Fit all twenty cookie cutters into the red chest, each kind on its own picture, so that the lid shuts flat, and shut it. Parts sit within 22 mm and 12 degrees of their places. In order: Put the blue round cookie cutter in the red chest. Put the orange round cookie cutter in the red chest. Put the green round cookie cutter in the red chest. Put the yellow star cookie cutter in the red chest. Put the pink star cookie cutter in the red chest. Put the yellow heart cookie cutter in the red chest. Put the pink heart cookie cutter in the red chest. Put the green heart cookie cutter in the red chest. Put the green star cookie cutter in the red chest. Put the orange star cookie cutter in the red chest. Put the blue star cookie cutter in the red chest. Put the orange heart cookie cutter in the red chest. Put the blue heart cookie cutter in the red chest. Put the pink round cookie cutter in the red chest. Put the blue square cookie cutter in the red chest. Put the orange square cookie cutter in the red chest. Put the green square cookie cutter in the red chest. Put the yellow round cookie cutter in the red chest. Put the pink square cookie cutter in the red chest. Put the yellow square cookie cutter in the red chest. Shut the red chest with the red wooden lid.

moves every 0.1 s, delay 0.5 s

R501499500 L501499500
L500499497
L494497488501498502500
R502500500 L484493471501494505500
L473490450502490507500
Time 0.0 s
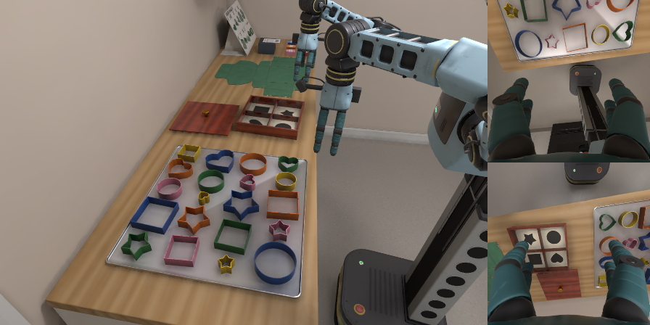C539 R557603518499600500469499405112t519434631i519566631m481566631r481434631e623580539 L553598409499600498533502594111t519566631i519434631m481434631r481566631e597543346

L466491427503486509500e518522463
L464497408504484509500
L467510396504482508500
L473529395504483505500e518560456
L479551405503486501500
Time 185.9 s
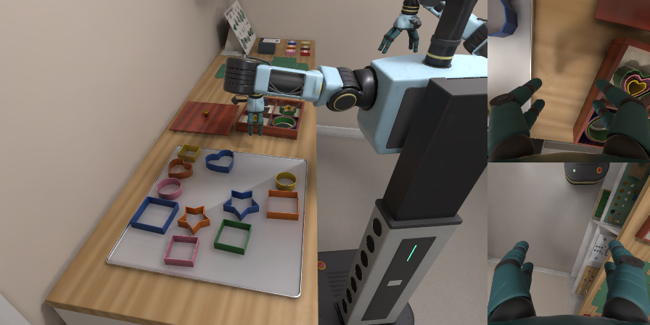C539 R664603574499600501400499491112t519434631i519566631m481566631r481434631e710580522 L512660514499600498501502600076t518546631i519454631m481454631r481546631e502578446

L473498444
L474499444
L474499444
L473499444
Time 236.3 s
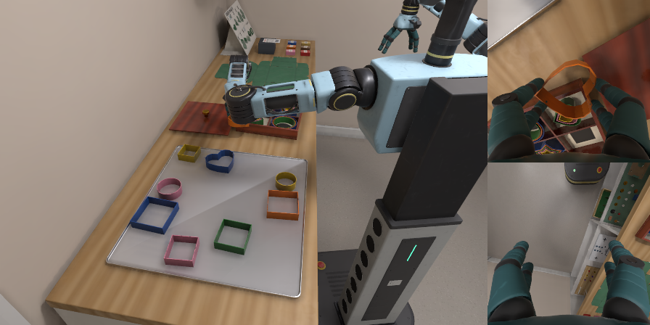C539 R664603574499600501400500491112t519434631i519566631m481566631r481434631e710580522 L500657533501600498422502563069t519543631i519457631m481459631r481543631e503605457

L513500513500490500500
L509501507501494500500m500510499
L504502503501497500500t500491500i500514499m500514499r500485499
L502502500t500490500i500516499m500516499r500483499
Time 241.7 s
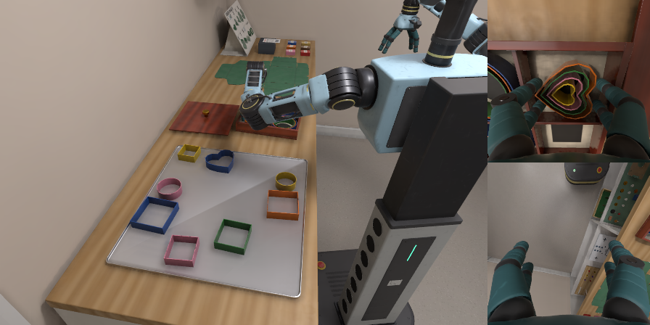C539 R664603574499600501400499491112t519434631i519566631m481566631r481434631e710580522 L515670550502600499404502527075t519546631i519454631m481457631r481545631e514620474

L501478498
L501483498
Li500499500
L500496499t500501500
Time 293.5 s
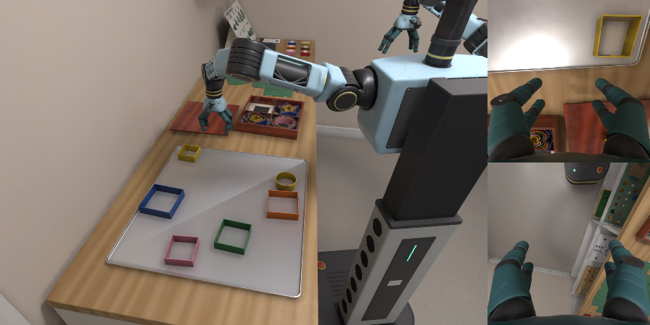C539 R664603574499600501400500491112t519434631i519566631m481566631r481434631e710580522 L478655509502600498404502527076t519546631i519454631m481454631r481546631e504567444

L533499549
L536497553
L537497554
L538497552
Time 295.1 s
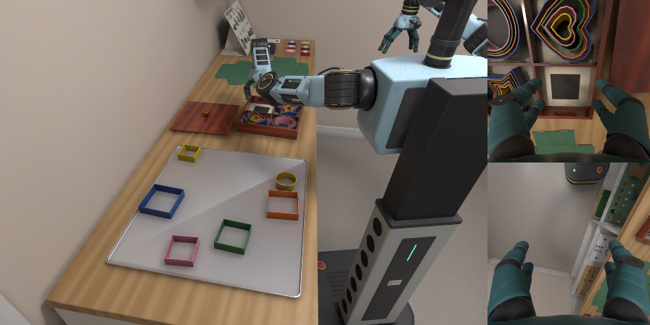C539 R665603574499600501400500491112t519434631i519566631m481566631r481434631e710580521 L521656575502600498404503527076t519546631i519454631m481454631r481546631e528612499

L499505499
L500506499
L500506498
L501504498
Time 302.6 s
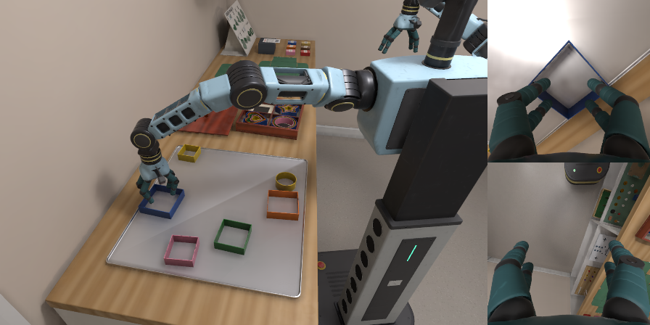C539 R664603574499600501400499491112t519434631i519566631m481566631r481434631e710580522 L436666429502600500412502452052t519534631i519466631m481466631r481534631e504577430

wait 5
L501500499
L502502498
L501505499500499501500
L501507499
L501509499
L502511499500500500500
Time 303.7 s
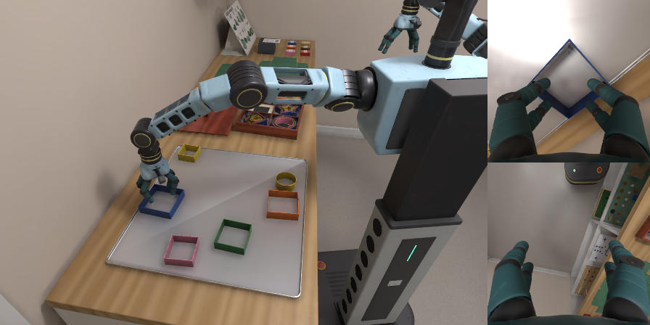C539 R664603574499600501400499491112t519434631i519566631m481566631r481434631e710580522 L436666429502600500412502452052t519534631i519466631m481466631r481534631e504577430

L502511499
L501510499
L501508499
L501506499t500506500i500494500m500494500r500506500
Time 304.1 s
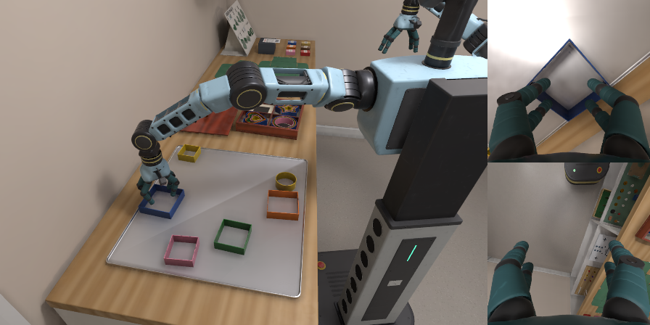C539 R664603574499600501400499491112t519434631i519566631m481566631r481434631e710580522 L436668429501600500413502451052t519534631i519466631m481466631r481534631e504578431

Lt500510500i500490500m500490500r500510500
hold
hold
hold
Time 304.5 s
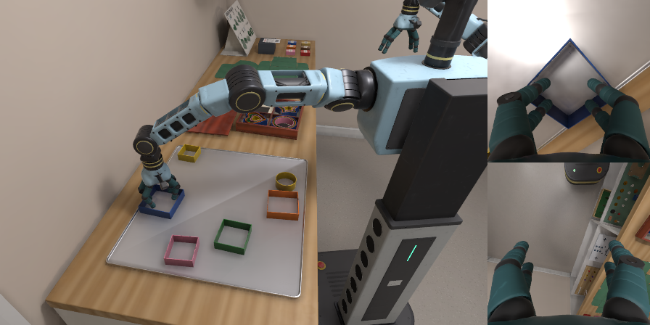C539 R664603574499600501400499491112t519434631i519566631m481566631r481434631e710580522 L436672429502600501413502451052t519534631i519466631m481466631r481534631e503580431

Li500497500m500496500r500503500
Lt500503500i500496500m500495500r500504500
Li500495500
Lm500494500r500505500
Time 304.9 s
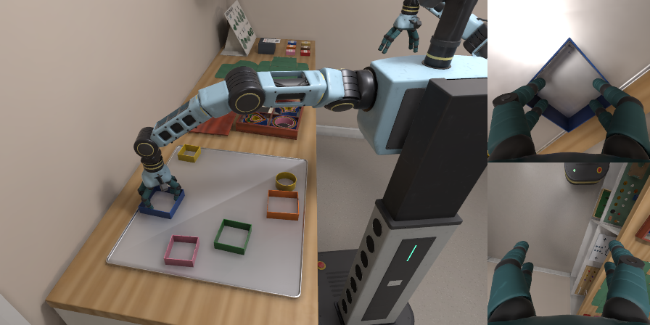C539 R664603574499600501400499491112t519434631i519566631m481566631r481434631e710580522 L436673429502600500413502451067t519542631i519459631m481459631r481541631e503581432

Lt500504500i500495500
Li500494499m500493499r500506499
hold
Lt500505499i500493499m500492499r500507499
hold
Lt501505499i500492499m500491499r500508499
Lt501506500m500490499r500508500
Li500491500r500509500
L501498500m500489499
L501495500t501506499i500490499r500509499
L501492500m500488499r500510499
L501488499t501507499i500489499
L502487499m500488498r500511499
L502488499i500489499m500487498
L501491499t501508499i500488498
Lm500486498r500512498
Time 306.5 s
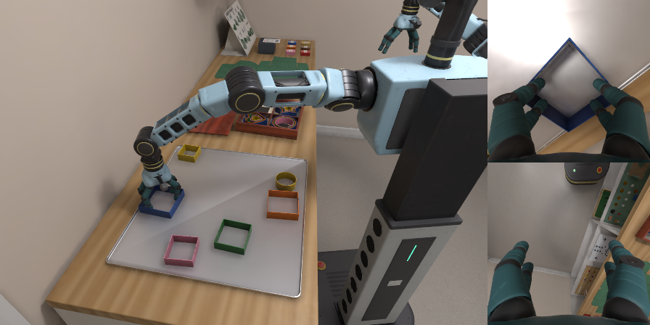C539 R664603574499600501400500491112t519434631i519566631m481566631r481434631e710580522 L436672429502600500413502451068t518543631i519458631m481458631r481542631e503581432

Lt501509499
Li500487498m500485498r500513498
hold
Li500486499r500514499
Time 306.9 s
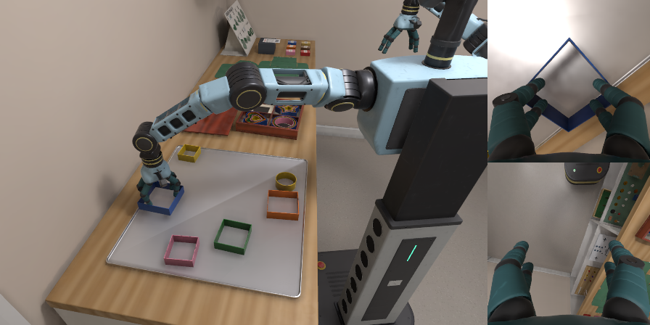C539 R664603574499600501400499491112t519434631i519566631m481566631r481434631e710580522 L436668429501600500413501451068t518542631i519458631m481458631r481542631e504578431

Lt502510500m500484498
Lt502510499r500515498e501503493
Lt502510499i500485498m500483498r500515498e502506488
Lt502511499r500516498e503508485
Lm500482498e503510485
Li500484497m500482497e504511485
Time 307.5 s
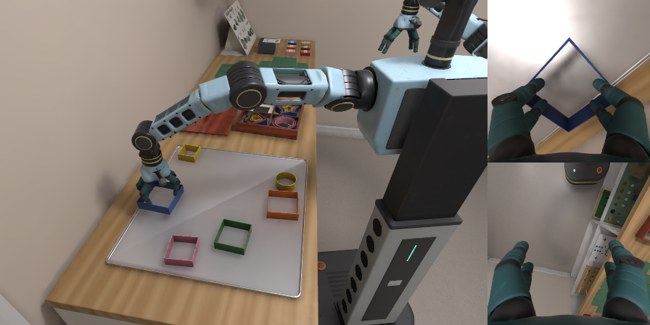C539 R664603574499600501400499491112t519434631i519566631m481566631r481434631e710580522 L436668429502600500413502451068t518543631i519458631m481458631r481542631e504578431

Lt502511498m500481497r500517497e504512486
L501498499i500483497
L501496499t502512498m500480497e502506493
L502490500r500518497
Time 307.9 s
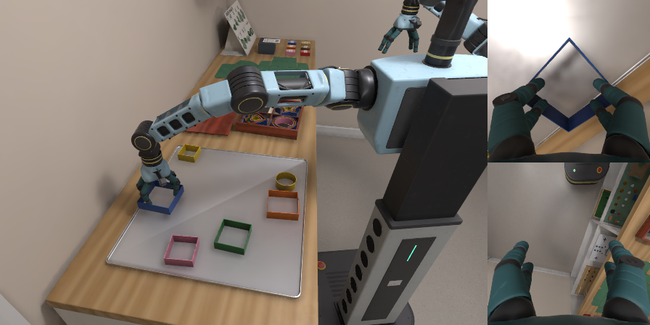C539 R664603574499600501400499491112t519434631i519566631m481566631r481434631e710580522 L436668429502600500413502451069t518543631i519458631m481458631r481542631e505579428

L501483500i500482497m500479496
L502477500
L503474502t502513498i500481497r500519496
L506477507m500478496
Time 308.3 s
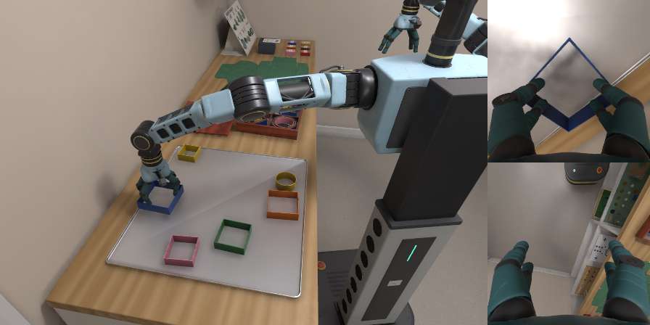C539 R664603574499600501400499491112t519434631i519566631m481566631r481434631e710580522 L436668429502600500413502451068t519543631i519458631m481458631r481542631e506583423

L510483514r500520496
L515490522i500480497m500477496
L519496529t502514498
L522499534i500479496m500476495r500521496
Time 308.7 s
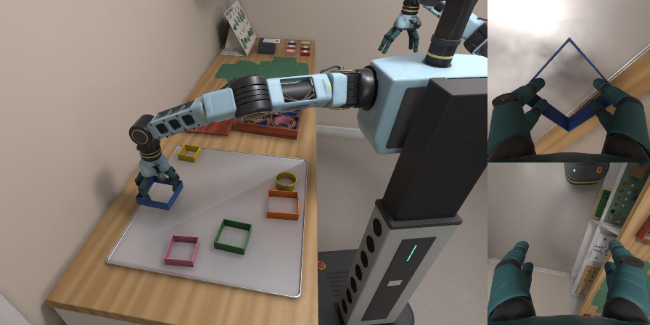C539 R664603574499600501400500491112t519434631i519566631m481566631r481434631e710580522 L436662430502600500413501451069t519543631i519458631m481458631r481542631e507581421

L523500537
L525499539m500475495e502492501
L525499541i500478496r500522496
L526499541t502515498
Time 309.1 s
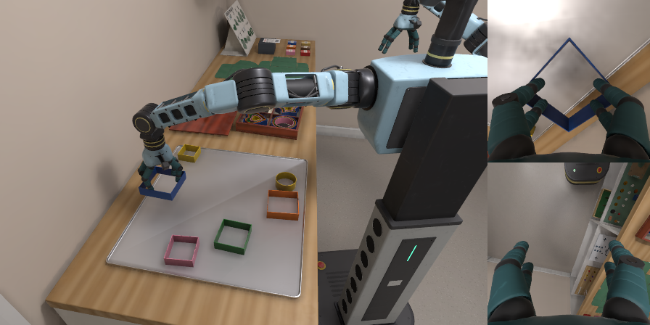C539 R664603574499600501400500491112t519434631i519566631m481566631r481434631e710580522 L439657435501600500413501451069t519543631i519458631m481458631r481542631e509576419

L525500540m500474495r500523496
L525501539i500477496
L525501539m500473495
L525500539t502516498m500473494r500524496
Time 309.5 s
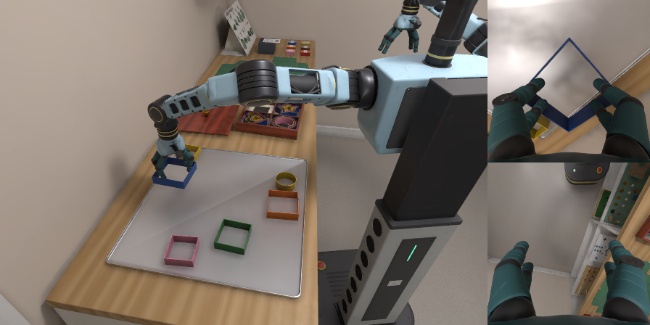C539 R664603574499600501400500491112t519434631i519566631m481566631r481434631e710580522 L447657448501600500413501451069t519543631i519458631m481458631r481542631e510571418

L525499541i500476496e494504510
L525499541i500476495m500472493r500525495
L525498541t502516497
L525498540i500475495
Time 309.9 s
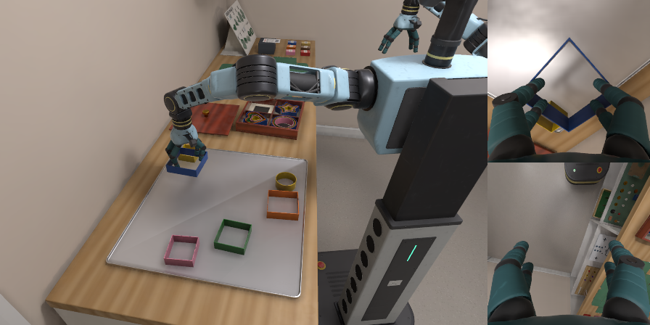C539 R664603574499600501400500491112t519434631i519566631m481566631r481434631e710580522 L455657462501600500413501451069t519543631i519458631m481458631r481542631e510569420

L525497539t502517497m500471493r500526494
L526497539i500475494
L526497541i500474494m500470493
L526498541r500527494
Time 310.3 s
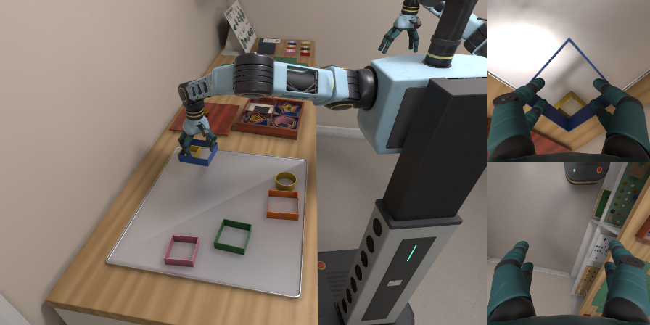C539 R664603574499600501400500491112t519434631i519566631m481566631r481434631e710580522 L464657477501600500413501451069t519543631i519458631m481458631r481542631e509569424

L526499540t502518497
L526499539m500469493
L525499539501501500500i500473494r500528494
L525499539m500469492r500528493
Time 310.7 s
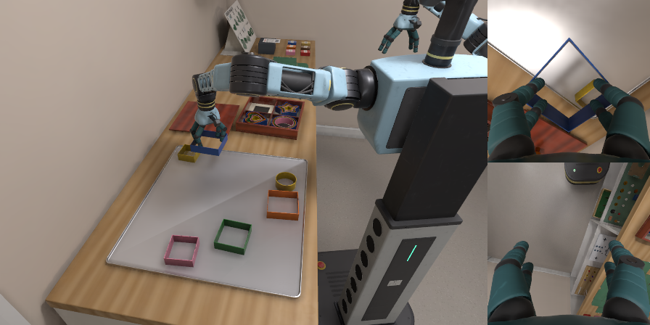C539 R664603574499600501400500491112t519434631i519566631m481566631r481434631e710580522 L472657491501600500413501451069t519543631i519458631m481458631r481542631e506571429

L525499540i500473493m500468492
L525500540t502519496r500529493
L525500539i500472493
L525500539m500468491
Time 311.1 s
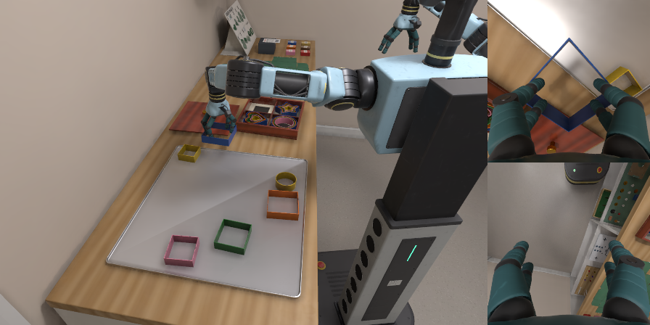C539 R664603574499600501400500491112t519434631i519566631m481566631r481434631e710580522 L480657505501600500413501451069t519543631i519457631m481458631r481542631e503575435

L525499540m500467491r500530492
L525499540i500471493
L525499541e508528540
L526500541t502520497m500466491
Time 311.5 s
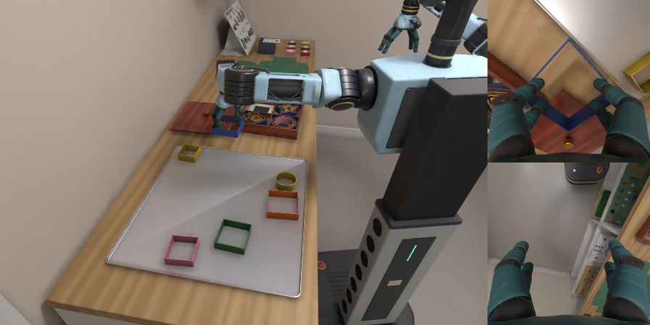C539 R664603574499600501400500491112t519434631i519566631m481566631r481434631e710580522 L489657519502600500412501452069t519543631i519457631m481458631r481542631e501584444

L526500541r500531492
L526499540i500470493e515516542
L525499540m500465490
L525499540r500532492
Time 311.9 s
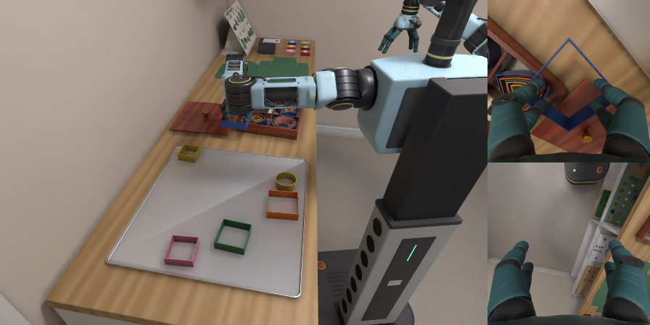C539 R664603574499600501400500491112t519434631i519566631m481566631r481434631e710580522 L497657533502600500412502452069t519543631i519457631m481458631r481542631e501595455

L526499540t502520496i500469492
L526499540
L526499540t502521496m500464489
L525499540i500468492r500533491
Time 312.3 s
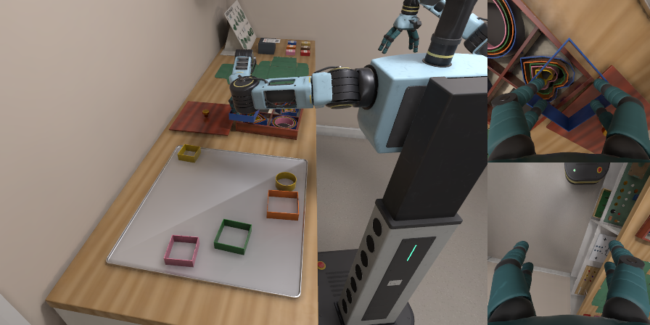C539 R664603574499600501400500491112t519434631i519566631m481566631r481434631e711580521 L505657548502600500412502452070t518543631i519457631m481458631r481543631e505603469

L524499538
L522499534m500463489
L520498529
L515499521i500467492r500534491
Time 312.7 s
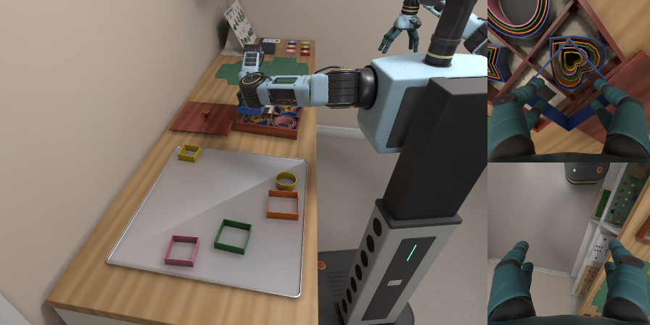C539 R664603574499600501400500491112t519434631i519566631m481566631r481434631e711580521 L514657562502600500412502452070t518543631i519457631m481458631r481543631e513606483

L510500514
L506501507m500462489
L503501503t503522496
L501502500i500466491m500462488r500535490
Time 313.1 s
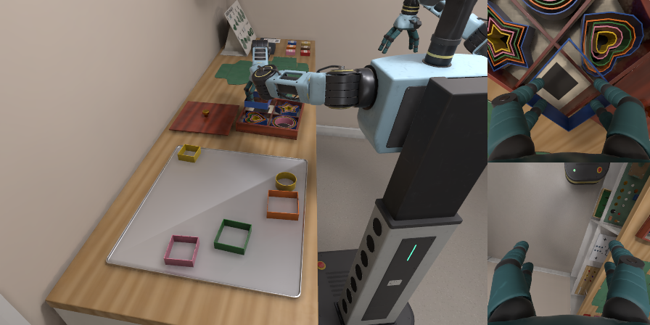C539 R664603574499600501400500491112t519434631i519566631m481566631r481434631e711580521 L522657575502600500412502452070t518543631i519457631m481457631r481543631e524605497

L501504499
L501505499
L500506499m500461488r500536490
L500505498
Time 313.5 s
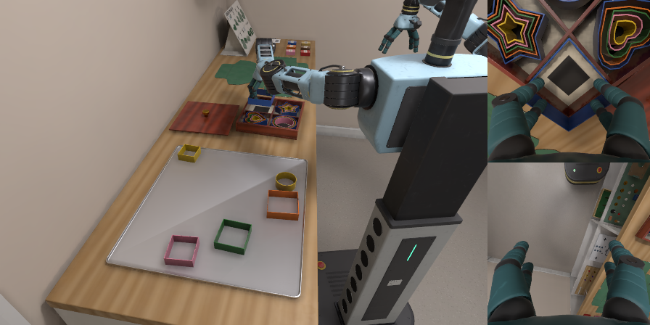C539 R665603574499600501400499491112t519434631i519566631m481566631r481434631e711580521 L525657580502600500412502452070t518543631i519457631m481457631r481543631e531604503

L500503498t503523495i500465490
L501501498m500461487
hold
Lm500460487r500537489
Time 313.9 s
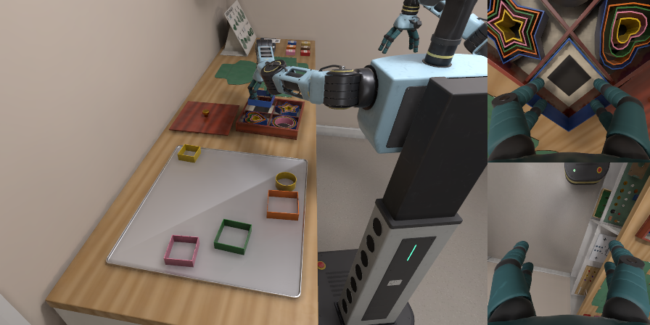C539 R664603574499600501400499491112t519434631i519566631m481566631r481434631e711580521 L525659581502600500412502452070t518543631i519457631m481457631r481543631e532604504

Li500464490
hold
Lr500538489
Lt503524495m500459486
hold
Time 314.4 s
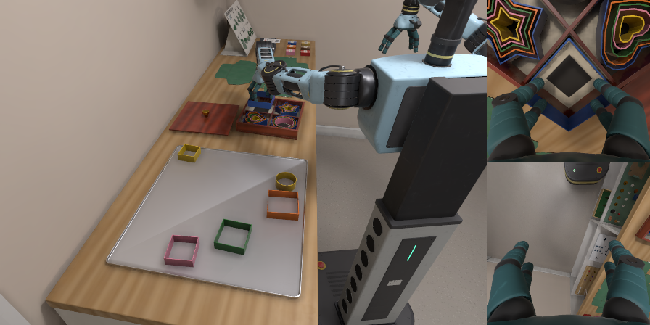C539 R664603574499600501400499491112t519434631i519566631m481566631r481434631e711580521 L525660581502600501412502452070t518543631i519457631m481457631r481543631e532604504

L500499497i500463490
hold
Lm500458486
Li500462489
Lt504524494m500458485r500539488
Lt504525494
Lm500457485
Li500462488
Li500461488
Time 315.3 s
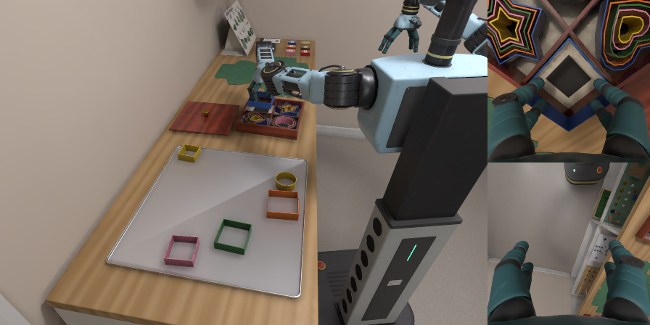C539 R664603574499600501400499491112t519434631i519566631m481566631r481434631e711580521 L525660581502600501412502452070t518543631i519457631m481457631r481543631e532605504

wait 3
Lt504526494
L501501498500501500500r500540488
L501503498i500460487
L501505498
L501506498
L500508498r500540487
L500510498t504526493i500459486
L500512498
L500512498t504527493r500541487
L501512498
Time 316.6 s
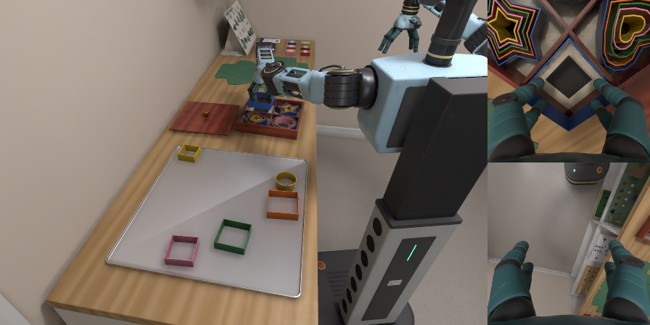C539 R664603574499600501400499491112t519434631i519566631m481566631r481434631e711580521 L525661581502600500412502453070t518543631i519457631m481457631r481543631e532605504

L501510498i500458486
L501509498
L500507498r500541486
L501505498
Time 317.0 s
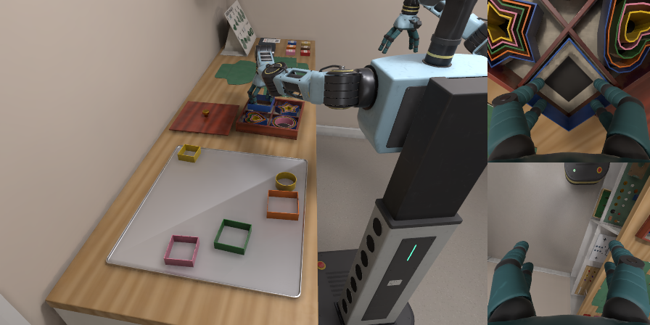C539 R664603574499600501400499491112t519434631i519566631m481566631r481434631e711580521 L525665581502600500412502453070t518543631i519457631m481457631r481543631e533606504

hold
Li500457485r500542486
Lt505528493
hold
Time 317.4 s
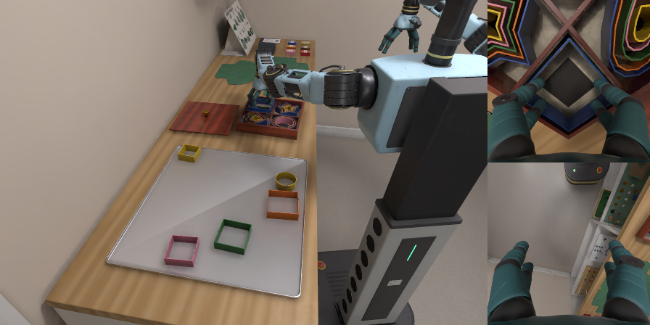C539 R664603574499600501400499491112t519434631i519566631m481566631r481434631e711580521 L525669581502600500412502453070t518543631i519457631m481457631r481543631e534607504

hold
hold
Lr500542485
hold
Lr500543485
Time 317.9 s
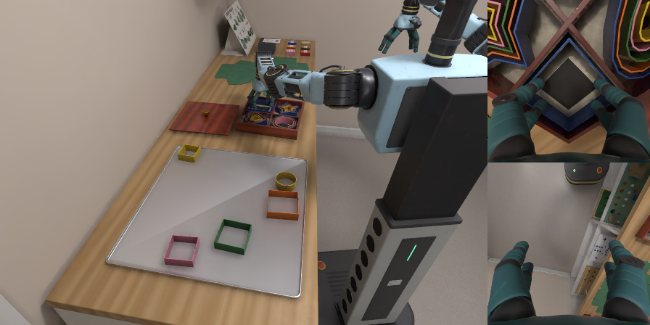C539 R664603574499600501400499491112t519434631i519566631m481566631r481434631e711580521 L525671581502600500412502453070t518543631i519457631m481457631r481543631e534608504

hold
Lt501506500i500489499m500489499r500511499
Lt500495500i500506500m500506500r500494500
Lt500489500i500516499m500516499r500484499
Lt500487499i500519498m500519498r500481498
Lt500487498i500518497m500518497r500481497
Lt500503500i500494500m500494500r500506500
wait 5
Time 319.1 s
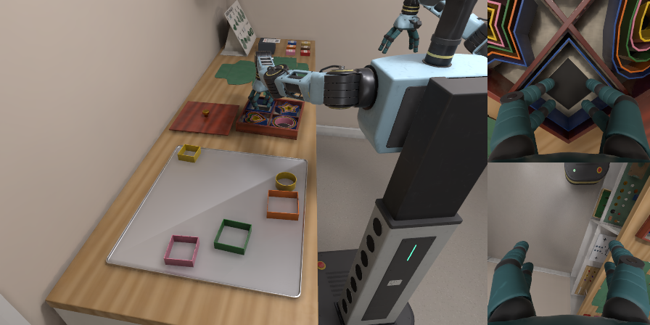C539 R664603574499600501400499491112t519434631i519566631m481566631r481434631e711580521 L525671581502600500412502453039t518530630i519474630m481474630r481526630e534608504

hold
L500496498
L500492498
L501486498
